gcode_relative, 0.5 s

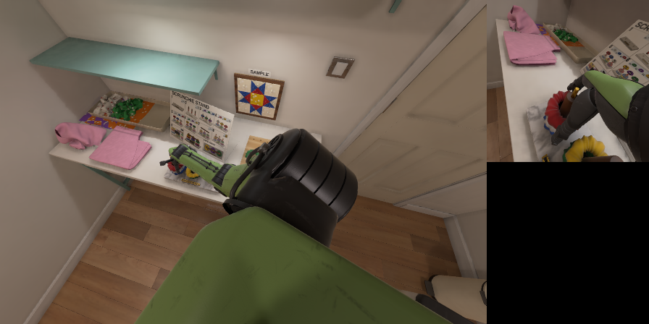R 630 -230 847, 14 24 -96, 86 -51 0, 96, tips 15 -12 123, 24 104 125, 7 106 126, -10 40 66. Base. Head -58 60. Camera 85 -57 1613, 26 -42 -87, -85 -53 0

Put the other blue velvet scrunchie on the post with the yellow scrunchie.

G91 G1 X-0.9 Y-0.8 Z45.1 A0.1 B-0.1 C-0.6 S96.0
